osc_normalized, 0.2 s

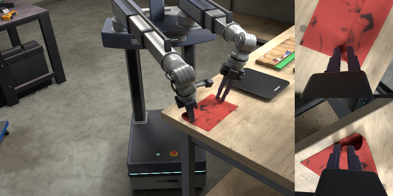R 707 114 922, -34 13 -93, -92 -27 30, 13. L 592 239 922, 10 -35 -93, -19 -93 33, 11. Camera 1640 33 1633, -83 -6 -55, -2 100 -8

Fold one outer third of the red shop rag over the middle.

[0.000, 0.000, 0.000, 0.000, 0.000, 0.000, 0.59, 0.000, 0.000, 0.000, 0.000, 0.000, 0.000, 0.61]
